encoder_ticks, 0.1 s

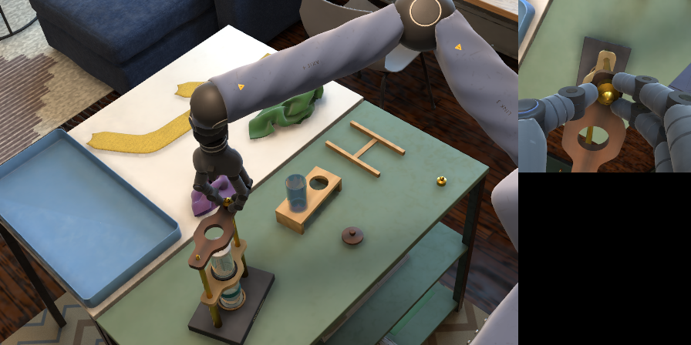R joints 121 -2 -115 81 -69 35 -49, 766 194 335, 0 1 -100, -74 -67 -1, 14, tips 0 -19 176, 15 17 177, -15 18 178. Torso joints 677. Camera -234 614 1576, 60 -31 -73, -56 -82 -11
3427,2025,743,2969,1262,2448,1487,14,0,-19,176,15,17,177,-15,18,178,677

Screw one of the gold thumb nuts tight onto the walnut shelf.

3416,2030,758,2969,1245,2434,1572,0,0,-1,168,15,4,172,-15,4,173,677
